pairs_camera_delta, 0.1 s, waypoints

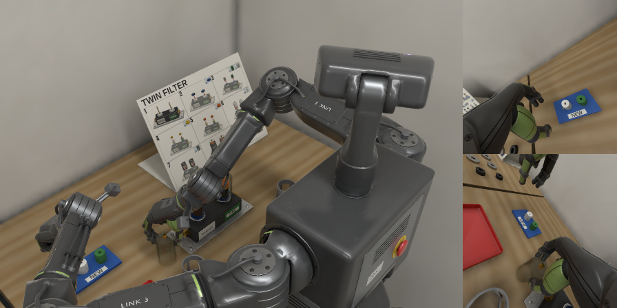R -168 216 1274, -1 78 62, -97 -16 19, 43, tips 15 17 124, 24 75 126, 6 75 125, -10 43 56, -22 41 51. L -370 221 1150, -1 78 62, 84 35 -43, 47, tips 15 -16 124, 24 -78 125, 6 -77 125, -10 -40 66, -22 -39 60. Base. Camera 1862, 1 -78 -62

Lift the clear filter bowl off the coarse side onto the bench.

R: position x=+0 y=+1 z=+1 rotation rx=+0.0 ry=-0.1 rz=+0.1 grip=-4 thumb thumb_x=+0 thumb_y=+1 thumb_z=+0 index index_x=+1 index_y=+0 index_z=+0 middle middle_x=+0 middle_y=+0 middle_z=+1 ring ring_x=+1 ring_y=-1 ring_z=+0 little little_x=+1 little_y=-1 little_z=+1 | L: position x=+0 y=+0 z=+0 rotation rx=+0.1 ry=+0.2 rz=+0.5 grip=+1 thumb thumb_x=+0 thumb_y=+0 thumb_z=+0 index index_x=+0 index_y=+0 index_z=+0 middle middle_x=+0 middle_y=+0 middle_z=+0 ring ring_x=+0 ring_y=+0 ring_z=+1 little little_x=+1 little_y=+0 little_z=+0 | base forward=+0 left=+0 turn_left=+0.0
